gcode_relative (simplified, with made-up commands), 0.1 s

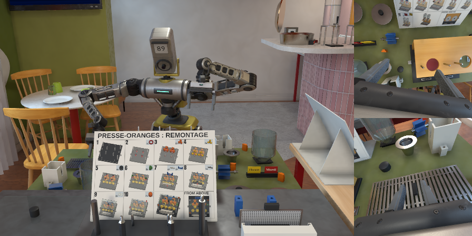R 528 -234 54, 77 22 -60, 28 -96 1, 36. L 375 300 310, 30 0 -96, 0 -100 0, 110. Base. Camera 1851 689 762, -90 -31 -31, -32 95 -2

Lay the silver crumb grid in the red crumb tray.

T1 G91 G1 X0.5 Y-0.4 Z-7.1 A0.0 B-0.1 C0.3 S35.6
